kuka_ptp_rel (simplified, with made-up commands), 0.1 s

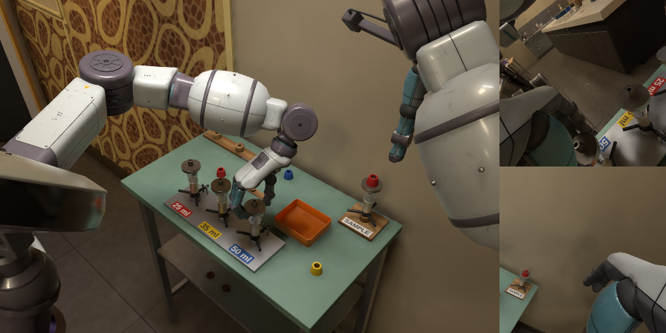R joints 114 36 -46 107 66 -116 54, 679 -143 544, 0 0 -100, 100 0 0, 119, tips 21 -13 152, 30 130 154, 6 130 155. L joints 119 40 -105 92 119 -106 -139, 640 216 154, 0 -2 -100, 98 -18 1, 48, tips 22 -23 153, 33 -91 155, 9 -91 154. Torso joints 479. Base. Camera 120 -386 934, 50 59 -63, 75 -66 -2

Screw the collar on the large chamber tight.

R: PTP_REL {A1 -0.06, A2 -0.05, A3 -0.07, A4 -0.03, A5 -0.05, A6 0.04, A7 0.00}
L: PTP_REL {A1 1.42, A2 -0.79, A3 -2.04, A4 1.33, A5 -2.17, A6 0.04, A7 -5.45}
L: GRIP(34.2)
L: SET_thumb({thumb_x 0.0, thumb_y 6.0, thumb_z 1.0})
L: SET_index({index_x 0.1, index_y -3.5, index_z 0.5})
L: SET_middle({middle_x 0.0, middle_y -3.4, middle_z 0.9})
